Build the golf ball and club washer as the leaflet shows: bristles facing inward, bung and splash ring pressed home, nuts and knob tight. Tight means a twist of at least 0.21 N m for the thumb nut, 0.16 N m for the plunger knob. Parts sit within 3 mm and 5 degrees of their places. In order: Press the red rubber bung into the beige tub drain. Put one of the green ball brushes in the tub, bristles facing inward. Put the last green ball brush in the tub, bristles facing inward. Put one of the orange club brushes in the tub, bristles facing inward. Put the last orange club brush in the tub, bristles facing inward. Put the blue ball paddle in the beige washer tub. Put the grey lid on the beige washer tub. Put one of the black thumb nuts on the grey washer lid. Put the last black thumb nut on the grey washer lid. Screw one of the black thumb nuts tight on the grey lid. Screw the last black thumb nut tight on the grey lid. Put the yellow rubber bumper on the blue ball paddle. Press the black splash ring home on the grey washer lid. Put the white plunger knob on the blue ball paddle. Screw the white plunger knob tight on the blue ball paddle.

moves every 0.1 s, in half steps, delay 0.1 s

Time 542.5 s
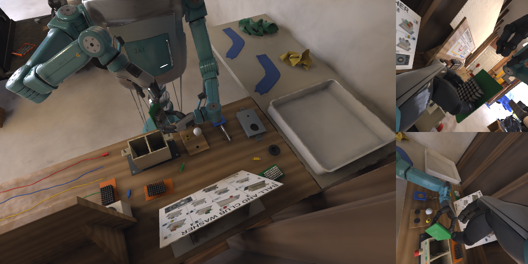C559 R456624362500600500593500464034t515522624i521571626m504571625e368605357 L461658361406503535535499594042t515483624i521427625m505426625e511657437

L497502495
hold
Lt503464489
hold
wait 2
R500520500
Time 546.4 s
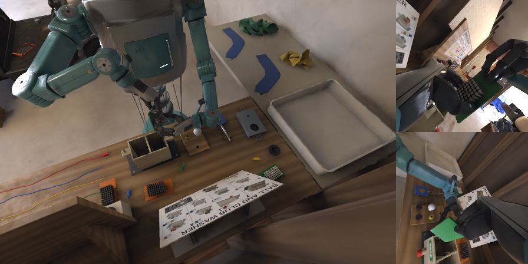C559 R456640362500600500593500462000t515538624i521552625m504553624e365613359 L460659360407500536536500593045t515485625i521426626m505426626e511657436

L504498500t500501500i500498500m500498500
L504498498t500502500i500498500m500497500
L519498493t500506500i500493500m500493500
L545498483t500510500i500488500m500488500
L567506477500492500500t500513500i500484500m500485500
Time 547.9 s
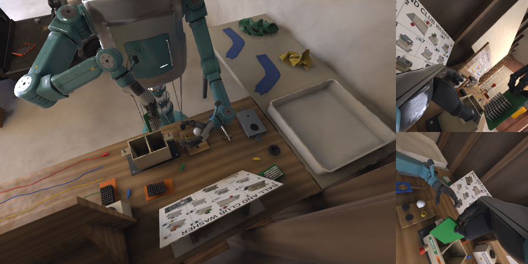C559 R452643359500600500573500431000t515538624i521552625m504553624e366615359 L484668351400500503503500600080t515500625i521406626m504406625e516659442

R487510493500534500500
R487510493500532500500
R489510492500532500500 L500500500
R490510494500530500500
R493508495501524502500
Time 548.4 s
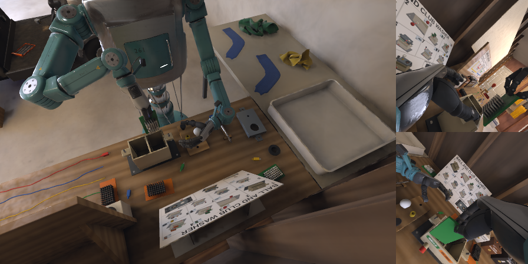C559 R449646357501600500549500413000t515538624i521552625m504553624e369618359 L484668351400500503503500600080t515500625i521406626m504406625e516659442

R495504496499516503500
R497500499498508501500
Ri497476487
R500500500
hold
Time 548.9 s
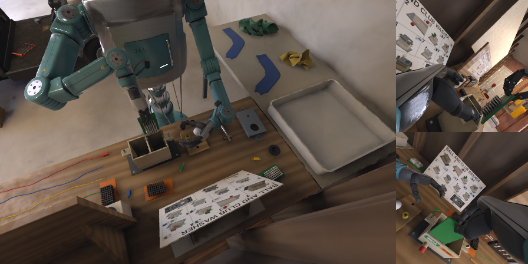C559 R449647357500600500540500408000t515538624i522552625m504553624e371618359 L484668351400500503503500600080t515500625i521406626m504406625e516659442

hold
hold
R500502500
R500506500496502497500
R502508499495504496500
R503508501496504497500
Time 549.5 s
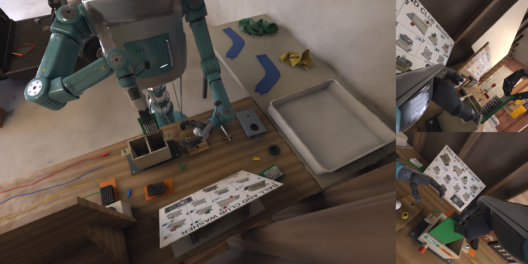C559 R449648357501600498539498408000t515538624i522552625m504553624e370619360 L484668351400500503503500600080t515500625i521406626m504406625e516659442

R503508501496504497500
R500510500
R500510500
R500510500498500501500
R503510501
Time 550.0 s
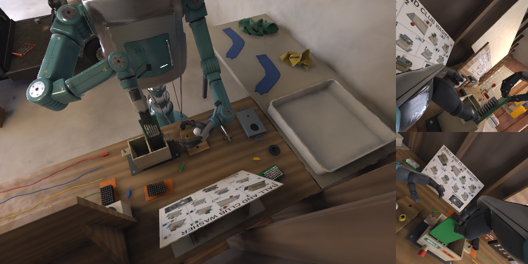C559 R449650356503600496537495407000t515538624i522552625m504553624e371621360 L484668351400500503503500600080t515500625i521406626m504406625e516659442

R500512500e497498499
R500508500
hold
R500500500
hold
hold
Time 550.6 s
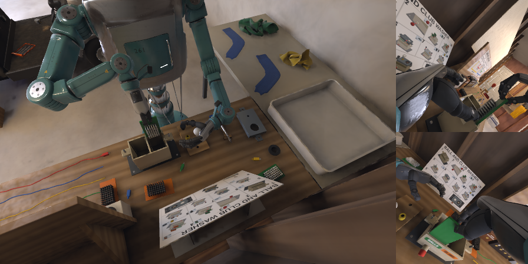C559 R449652356502600495537495407000t515538624i522552625m504553624e370621360 L484668351400500503503500600080t515500625i521406626m504406625e516660442

R500520500
R500540500
R500552500
R500552500
R500552500
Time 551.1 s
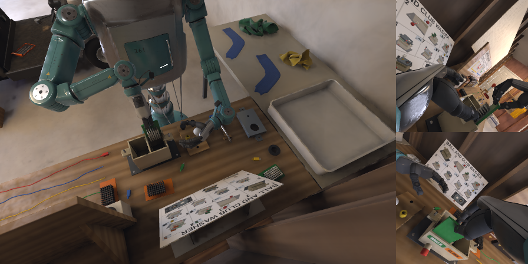C559 R449662356502600495537495407000t515538624i522552625m504553624e369626362 L484668351400500503503500600080t515500625i521406626m504406625e516660442

R498552501
R498552501
R498552501
R500542500e495512507
R500532500
